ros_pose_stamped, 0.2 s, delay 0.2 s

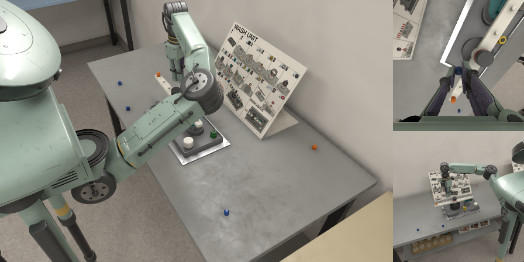R 653 323 163, 0 -1 -100, -89 -46 0, 13. Base. Camera 214 -572 824, 36 63 -69, 87 -50 0
pose: {position: {x: 0.6527, y: 0.3227, z: 0.1625}, orientation: {x: 0.853, y: -0.521, z: 0.002, w: 0.002}}
gripper: {position: 0.0135}
base: {forward: 0.0000, left: 0.0000, turn_left: 0.000}

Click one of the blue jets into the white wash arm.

pose: {position: {x: 0.6154, y: 0.3836, z: 0.1619}, orientation: {x: 0.843, y: -0.539, z: -0.002, w: -0.001}}
gripper: {position: 0.0088}
base: {forward: 0.0001, left: 0.0001, turn_left: 0.000}
